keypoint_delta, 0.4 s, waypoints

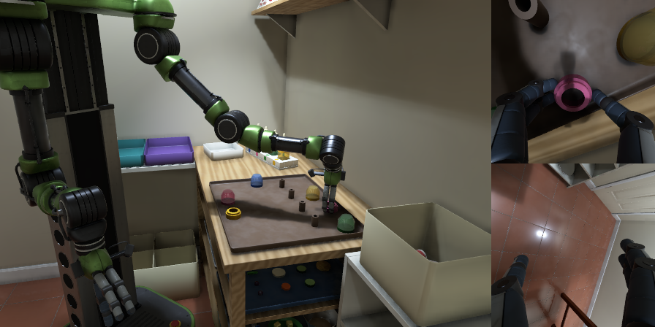R -268 520 553, 46 73 -50, 50 -68 -54, 126, tips 0 -75 146, 12 74 147, -12 74 147. L 303 526 1085, 0 100 0, 38 0 92, 48, tips 0 34 145, 12 -30 147, -12 -32 147. Base. Camera 1350, 0 32 95, 100 0 0

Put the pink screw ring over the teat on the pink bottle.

R500500500i500500500m500500500 L500500500493500484507500516t500487497i500509498m500512498 B500500500
